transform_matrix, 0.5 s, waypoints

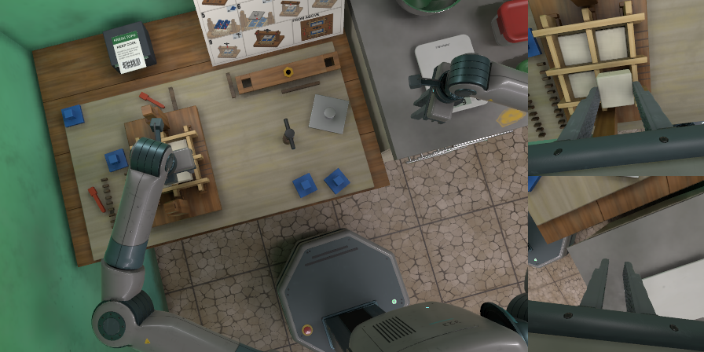R 594 -242 164, 0 0 -100, 84 -53 -1, 24. L 632 416 138, 0 0 -100, -5 -100 0, 55. Base. Camera 452 236 1199, 9 -3 -100, -30 -95 0
right matrix: 0.535 0.845 -0.004 0.594 0.845 -0.535 0.004 -0.242 0.001 -0.005 -1.000 0.164; gripper: 0.024
left matrix: 0.999 -0.051 0.000 0.632 -0.051 -0.999 0.000 0.416 0.000 0.000 -1.000 0.138; gripper: 0.055
base: 0.000 0.000 0.000

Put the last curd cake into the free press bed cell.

right matrix: 0.535 0.845 -0.001 0.594 0.845 -0.535 -0.001 -0.241 -0.001 0.000 -1.000 0.165
left matrix: 0.999 -0.051 0.003 0.633 -0.051 -0.999 -0.005 0.414 0.003 0.005 -1.000 0.129; gripper: 0.051
